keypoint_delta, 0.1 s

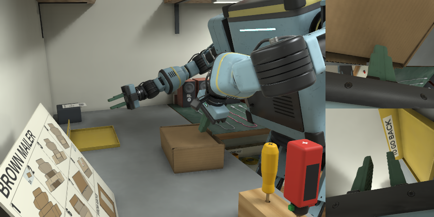R -237 295 1318, -81 19 -55, 22 97 0, 24. L 123 304 952, -23 87 44, -39 -50 77, 0. Base. Camera 1230, -1 24 97, 100 3 0

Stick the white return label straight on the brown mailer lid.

R481504517483497530480497529 L500500500498498504502502497 B500500500
